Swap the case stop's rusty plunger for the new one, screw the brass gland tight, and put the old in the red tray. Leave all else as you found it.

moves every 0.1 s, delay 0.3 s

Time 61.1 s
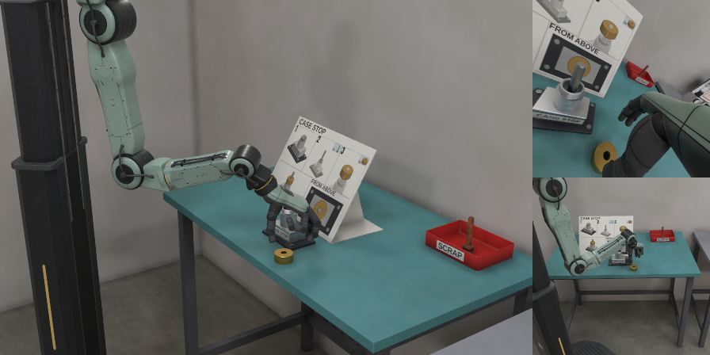C521 R513711687500600500599500511084t519505649i531607650m508608650r487548580e405668709

hold
hold
R500505500t500502500i500497500m500498500
R500511500t500505500i500494500m500495500
R500516500i500494500
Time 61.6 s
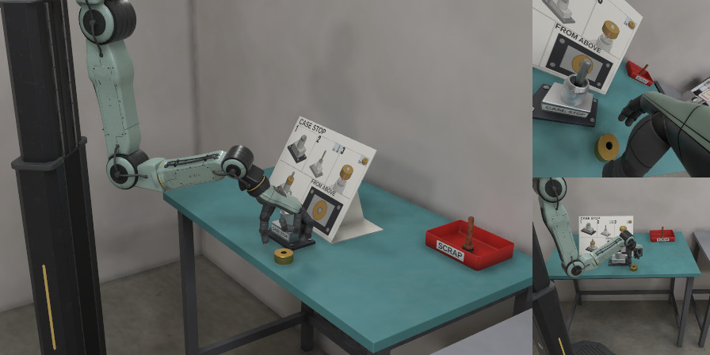C521 R509711686500600500599500511084t519505649i531607650m508608650r487548580e402669710

R500519500499500500500t500504500i500494500m500495500
R500520500t500504500i500494500m500495500
R499518500i500495500m500495500
R499513500t500504500i500495500m500495500
R500508500t500504500i500495500m500495500
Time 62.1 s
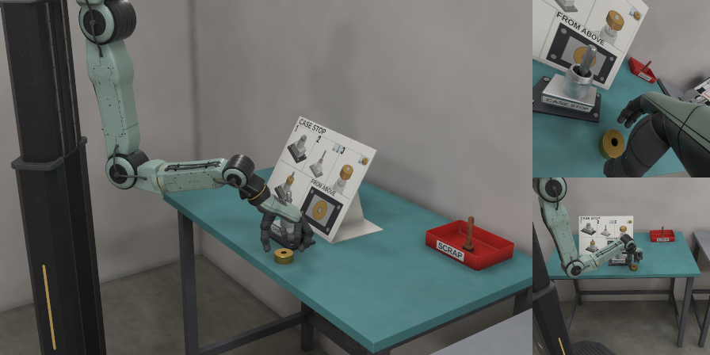C521 R510717686500600500599500511073t519510649i531601650m508602650r487548580e401669710

R500504500t500504500i500495500m500495500
Rt500504500i500495500m500495500
Rt500504500i500496500m500495500
Rt500504500i500496500m500495500
Rt500504500i500496500m500495500
